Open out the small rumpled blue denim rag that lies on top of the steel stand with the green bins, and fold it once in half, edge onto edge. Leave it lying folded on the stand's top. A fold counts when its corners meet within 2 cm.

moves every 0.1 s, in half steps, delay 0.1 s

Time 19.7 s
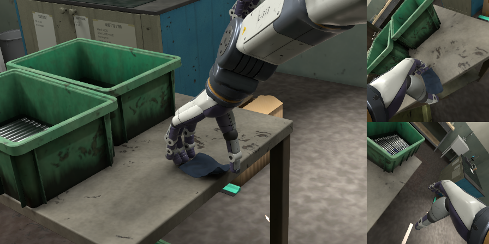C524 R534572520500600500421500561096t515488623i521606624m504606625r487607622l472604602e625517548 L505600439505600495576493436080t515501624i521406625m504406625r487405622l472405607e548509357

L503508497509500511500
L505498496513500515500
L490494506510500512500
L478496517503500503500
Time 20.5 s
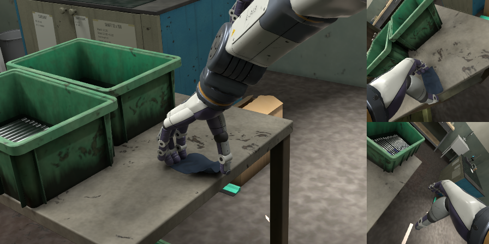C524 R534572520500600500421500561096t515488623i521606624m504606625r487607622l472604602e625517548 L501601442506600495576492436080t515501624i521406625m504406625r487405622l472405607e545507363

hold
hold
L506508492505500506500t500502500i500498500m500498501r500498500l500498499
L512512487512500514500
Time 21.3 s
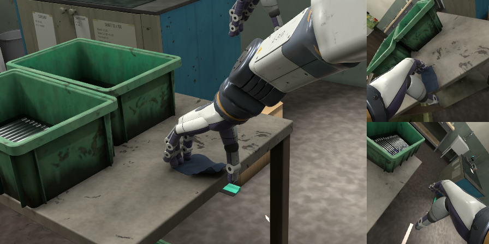C524 R534572520500600500421500561096t515488623i521606624m504606625r487607622l472604602e625517548 L504603439493600505577509436086t515503624i521404625m504401625r487403622l472403606e548516353

hold
Lm500503500
Lm500504501
hold
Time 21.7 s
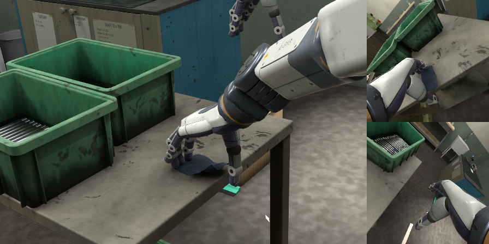C524 R534572520500600500421500561096t515488623i521606624m504606625r487607622l472604602e625517548 L504603439492599506576510436085t515503624i521404625m503402625r487403622l472403606e550519350

hold
Lm501504500
L500504500497500497500t500493500i500508500m501508500r500507500l500502501
L497500503491500489500t500488500i500513500m500512500r500512500l500506503
L494496505484500482500t500488500i500513500m500513500r500512500l500506503
L491494508479500476500t500489500i500511500m500512500r500511500l500508502
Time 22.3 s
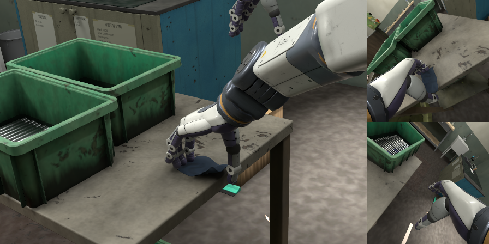C524 R534572520500600500421500561096t515488623i521606624m504606625r487607622l472604602e625517548 L504603439494600505577507436072t515496624i521411625m504407625r487410622l472405607e549516353

L488494508478500474500t500496500i500505500m500510500r500505500l500511501
L488494508479500476500t500497500i500504500m500505501r500504500l500509500
L490494506482500479500t500497500m500503501l500503499
L491496508484500482500t501500500m500499500r500505500l500504499
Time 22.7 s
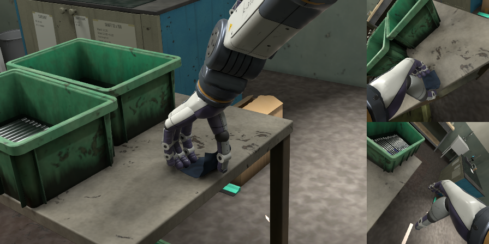C524 R534572520500600500421500561096t515488623i521606624m504606625r487607622l472604602e625517548 L503601441511599491576486436051t515487624i521422625m504421625r487420622l473419610e545502368

L491496508486500483500t501487498i500507499m500503499r500507500l500506500
L492498507488500486500t502477496i500513498m500506499l500506500
L492498507492500488500t501480496m500507499r500505500l500504500
L492500507492500491500t500492499i500506500m500506500r500505500l500506500
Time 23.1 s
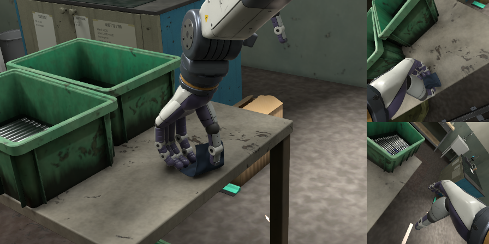C524 R534572520500600500421500561096t515488623i521606624m504606625r487607622l472604602e625517548 L501600442522596481573471439033t516475623i521429624m504425624r487427622l472425609e542501375

L494500505495500494500t499502501m500505500r500507500l500507500
L497500505497500497500t499519503i500487502m500493501r500492500l500492500
hold
hold
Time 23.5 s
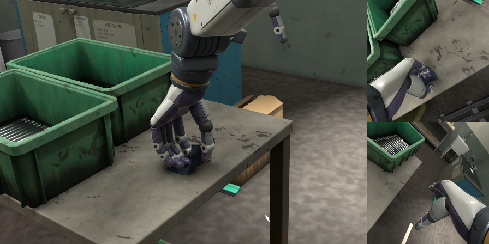C524 R534572520500600500421500561096t515488623i521606624m504606625r487607622l472604602e625517548 L500600443527594477572465440026t516472623i521432625m504429624r487431622l472428610e541502378

hold
Li500496500
L500500500i500496500
Li500495500
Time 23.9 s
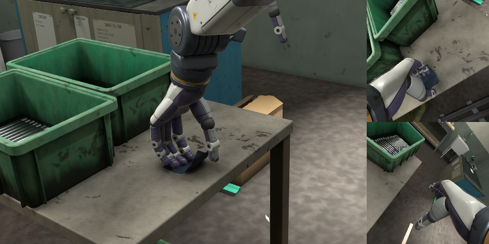C524 R534572520500600500421500561096t515488623i521606624m504606625r487607622l472604602e625517548 L500599443527594477572465440046t515484624i521424625m504422625r487422622l472420609e541502379

L500502500
hold
L500502497504498505500t500512501i500483500m500488501r500488500l501492500
L506504495512492516500t500514500i500478499m500486500r500486500l501489499
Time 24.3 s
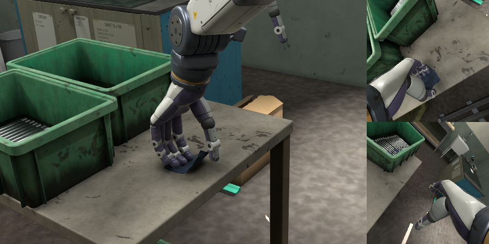C524 R534572520500600500421500561096t515488623i521606624m504606625r487607622l472604602e625517548 L500599443527594478572465440048t515485624i521422625m504421625r487421622l472419609e541502379

L511504491517488522500i501478499m500488500
L515504490519486526500i501484498m500492500l500496499
L513502494519484526500t500502500m500498500l499497499
L511498498518484524500i500503500r500499500
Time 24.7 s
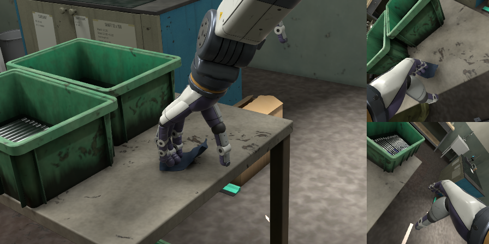C524 R534572520500600500421500561096t515488623i521606624m504606625r487607622l472604602e625517548 L502599442512599491581485443081t515498624i522398624m504406626r487408622l473408608e544498374

L508500501516482521500i499509501
L503504503513480521500i499509501m500501500
L498506507507478515500i500506501l500498499
L494506508502480506500
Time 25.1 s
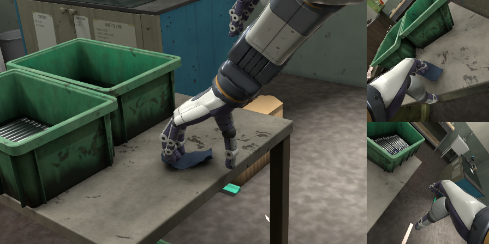C524 R534572520500600500421500561096t515488623i521606624m504606625r487607622l472604602e625517548 L503600442499600501588502452078t515499624i521405625m504407625r487407622l473408608e545504365

L494510508498486494500
L494514505494494487500
L494512502494498487500
hold
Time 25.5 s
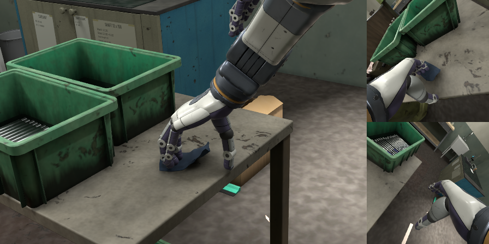C524 R534572520500600500421500561096t515488623i521606624m504606625r487607622l472604602e625517548 L501602444501600499592499462076t515499624i521408625m504408625r487407622l473409608e543505369

L499506498
hold
Lm500498501
hold
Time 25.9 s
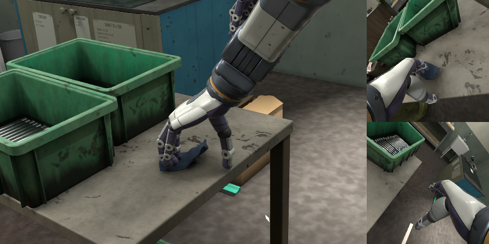C524 R534572520500600500421500561096t515488623i521606624m504606625r487607622l472604602e625517548 L501602444502600499592498462076t515499624i521408625m504409625r487407622l473409608e543503371

hold
hold
Lm500497501
hold
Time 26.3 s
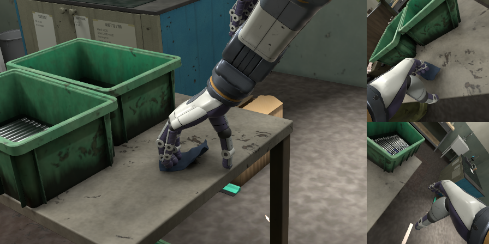C524 R534572520500600500421500561096t515488623i521606624m504606625r487607622l472604602e625517548 L501601444502600499592498462076t515499624i521408625m504409625r487407622l473409608e543503371

hold
hold
hold
hold
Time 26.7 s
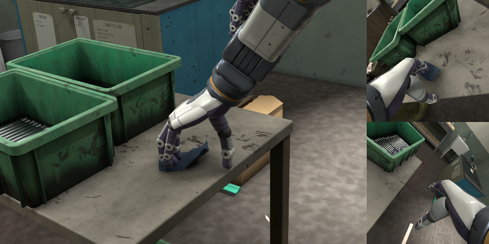C524 R534572520500600500421500561096t515488623i521606624m504606625r487607622l472604602e625517548 L501601444502600499592498462076t515499624i521408625m504408625r487407622l473409608e543503371

hold
Lm500497500
hold
hold
hold
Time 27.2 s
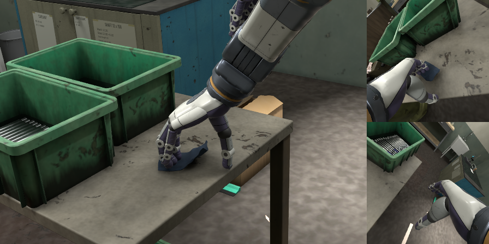C524 R534572520500600500421500561096t515488623i521606624m504606625r487607622l472604602e625517548 L501602444502600499592498462077t515499624i521408625m504407625r487407622l473409608e543503371

hold
hold
hold
Lm500499501
hold
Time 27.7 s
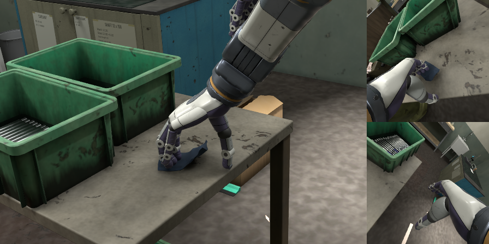C524 R534572520500600500421500561096t515488623i521606624m504606625r487607622l472604602e625517548 L501602444502600499592498462077t515499624i521408625m504407625r487407622l473409608e543503371

hold
hold
hold
hold
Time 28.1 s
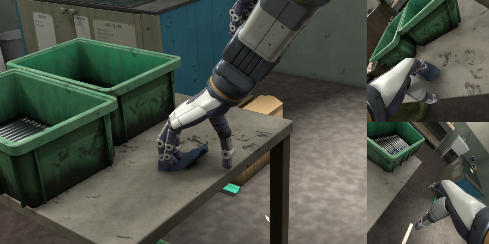C524 R534572520500600500421500561096t515488623i521606624m504606625r487607622l472604602e625517548 L501601444502600499592498462077t515499624i521408625m504407625r487407622l473409608e543503371

hold
hold
L503506492500516497500
L505506485500530497500
L509506479500536497500m500500501
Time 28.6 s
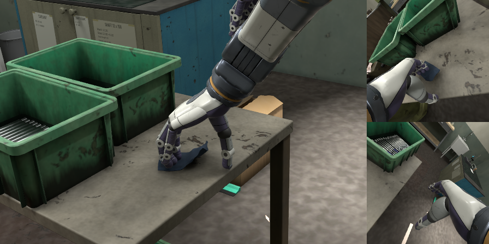C524 R534572520500600500421500561096t515488623i521606624m504606625r487607622l472604602e625517548 L501601444502600499592498461077t515499624i521408625m504407625r487407622l473409608e543503370

L510506478499538498500
L512508477499538498500m500503501e513474497
L510508478497538497500e512460514
L511508480499536496500m500504501e510446542
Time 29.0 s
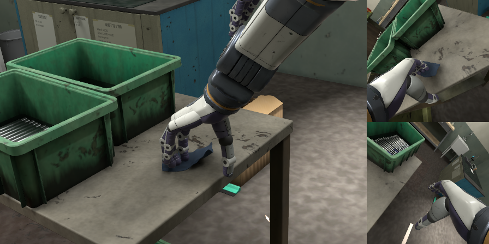C524 R534572520500600500421500561096t515488623i521606624m504606625r487607622l472604602e625517548 L503601440501600498577498436078t515499624i521408625m504405626r487407622l473409608e546501366

L510508481499536496500
L504508480499536498500m500504500e507420621
L501506483497532500500m501505500e503442614
L502500490497520497500e504466575
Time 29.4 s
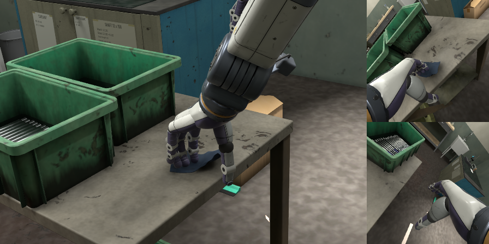C524 R534572520500600500421500561096t515488623i521606624m504606625r487607622l472604602e625517548 L504601436501600498558498419077t515499624i521408625m504407626r487407622l473409608e548488378

L502492493
L503476497499498498500
L504460502500492500500m500498500
L504458507500480500500
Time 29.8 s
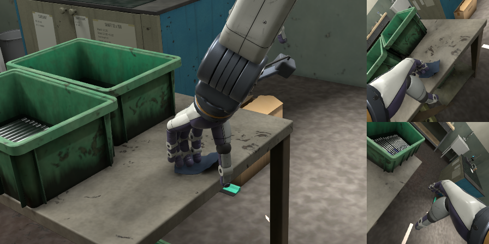C524 R534573520500600500421500561096t515488623i521606624m504606625r487607622l472604602e625517548 L504600435502600497551497414075t515499624i521408625m504410626r487407622l473409608e550482388

L502464511500470500500
L502478514500466500500m500499500
L500490516499464498500e490550397
L500496516499462498500e482570399
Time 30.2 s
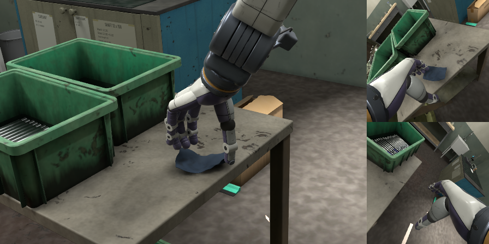C524 R534572520500600500421500561096t515488623i521606624m504606625r487607622l472604602e625517548 L505592437502600497567497425076t515499624i521408625m504408626r487407622l473409608e554479383

L498496513500464500500e485558439
L498498510501478502500
hold
hold
